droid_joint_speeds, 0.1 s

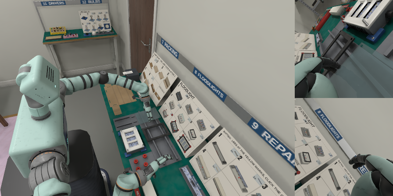R joints 20 83 -36 135 -13 -60 112, 496 -290 167, 76 -1 -65, 64 17 75, 81, tips 13 -27 94, 18 105 94, 3 106 95. L joints 78 45 -78 59 143 -66 -60, 599 150 31, 7 -1 -100, 1 100 -1, 81, tips 13 20 98, 18 -98 99, 3 -99 100. Torso joints 225. Base. Camera 268 -573 920, 30 68 -67, 93 -38 4

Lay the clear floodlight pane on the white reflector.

[0.00, 0.00, 0.00, 0.00, 0.00, 0.00, 0.00, 0.00, 0.000, 0.000, 0.000, 0.000, 0.000, 0.000, 0.000, 0.000, 0.000, 0.14, 0.15, 0.01, 0.22, -0.03, -0.02, 0.29, 0.00, 0.000, 0.000, 0.000, 0.000, 0.000, 0.000, 0.000, 0.000, 0.000, 0.000, 0.000, 0.000, 0.00]
